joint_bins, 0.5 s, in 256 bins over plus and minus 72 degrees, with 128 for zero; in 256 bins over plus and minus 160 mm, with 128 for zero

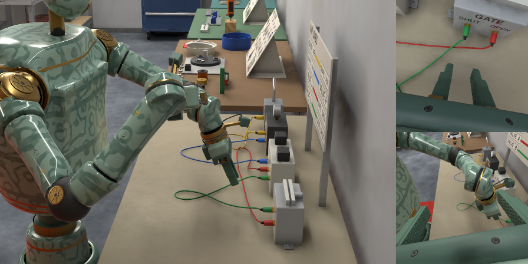R joints 59 36 -18 106 -100 111 -80, 429 -128 390, -14 91 -40, 97 21 13, 110. L joints 69 10 -69 91 84 -126 123, 534 22 139, 38 7 -92, 20 -98 1, 30. Torso joints 342. Base. Camera 819 -1400 851, -24 90 -37, 97 26 0

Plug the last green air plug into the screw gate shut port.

128 128 128 128 128 128 128 255 129 129 127 134 135 122 137 68 128 128 128 128
